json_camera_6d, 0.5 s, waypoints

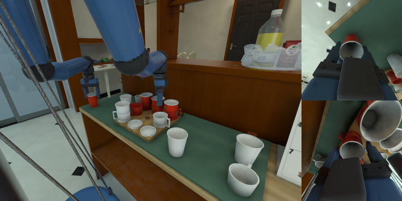R 44 -4 757, 0 91 42, 5 41 -91, 86. L -386 -26 901, 2 92 38, 100 -4 4, 66. Base. Camera 393, -2 -92 -38
{"right": {"position": [0.044, -0.004, 0.757], "rotation": [0.999, -0.024, 0.047, 0.053, 0.415, -0.908], "gripper": 0.086}, "left": {"position": [-0.386, -0.026, 0.901], "rotation": [-0.052, -0.381, 0.923, 0.998, -0.035, 0.042], "gripper": 0.066}, "base": [0.000, 0.000, 0.000]}

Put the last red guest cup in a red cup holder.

{"right": {"position": [0.044, -0.004, 0.757], "rotation": [0.999, -0.025, 0.047, 0.053, 0.415, -0.908], "gripper": 0.086}, "left": {"position": [-0.385, -0.026, 0.900], "rotation": [-0.053, -0.383, 0.922, 0.998, -0.036, 0.042], "gripper": 0.066}, "base": [0.000, 0.000, 0.000]}
